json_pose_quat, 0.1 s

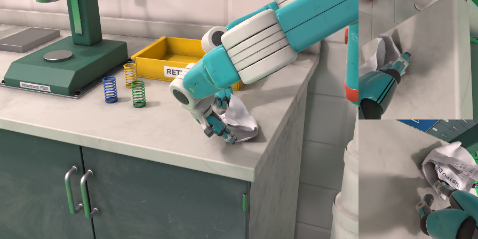R 334 -11 850, 9 -14 -99, -52 84 -16, 0, tips 21 55 58, 18 96 63, 3 27 42, -7 24 39, -14 25 36. L 312 168 858, 34 3 -94, 52 83 21, 20, tips 37 -69 49, 17 -96 63, 2 -101 68, -11 -96 64, -26 -82 55. Camera 6 912 1324, 39 -80 -45, -91 -42 -4
{"right": {"position": [0.334, -0.011, 0.850], "rotation": [0.024, -0.276, 0.958, -0.078], "gripper": 0.000, "thumb": [0.021, 0.055, 0.058], "index": [0.018, 0.096, 0.063], "middle": [0.003, 0.027, 0.042], "ring": [-0.007, 0.024, 0.039], "little": [-0.014, 0.025, 0.036]}, "left": {"position": [0.312, 0.168, 0.858], "rotation": [0.159, 0.287, 0.942, 0.066], "gripper": 0.020, "thumb": [0.037, -0.069, 0.049], "index": [0.017, -0.096, 0.063], "middle": [0.002, -0.101, 0.068], "ring": [-0.011, -0.096, 0.064], "little": [-0.026, -0.082, 0.055]}}

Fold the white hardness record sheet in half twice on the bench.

{"right": {"position": [0.334, -0.011, 0.847], "rotation": [0.026, -0.275, 0.957, -0.084], "thumb": [0.020, 0.054, 0.057], "index": [0.017, 0.092, 0.067], "ring": [-0.006, 0.024, 0.039], "little": [-0.014, 0.024, 0.036]}, "left": {"position": [0.312, 0.169, 0.853], "rotation": [0.159, 0.287, 0.942, 0.067], "index": [0.018, -0.095, 0.064], "middle": [0.003, -0.103, 0.065], "little": [-0.027, -0.082, 0.056]}}
